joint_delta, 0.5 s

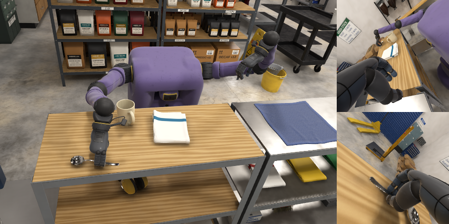R joints 113 31 -72 45 59 -77 21, 765 -385 1015, 1 -11 -99, 98 -20 3, 6, tips 17 31 104, 26 53 105, 7 53 105. L joints 135 59 -67 87 127 -104 -19, 448 311 1181, 0 0 -100, -35 94 0, 32, tips 17 -16 106, 26 -64 107, 7 -64 107. Torso joints 187. Camera 1459 -345 1743, -78 22 -59, 22 97 8

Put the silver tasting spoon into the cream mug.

R503498501497500498498494t501506499i500494499m500497500 L500500500500500500500499t500500500i500500500m500500500
